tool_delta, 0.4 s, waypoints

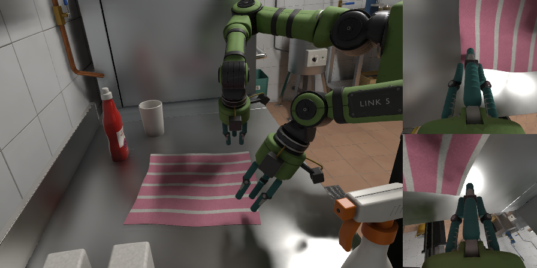R 67 423 774, 2 94 34, -84 -17 52, 29. L 73 421 501, -49 87 3, -38 -25 89, 32. Camera 476, -3 46 89, 100 7 0

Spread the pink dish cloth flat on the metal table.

R504483532500500500501 L485490530
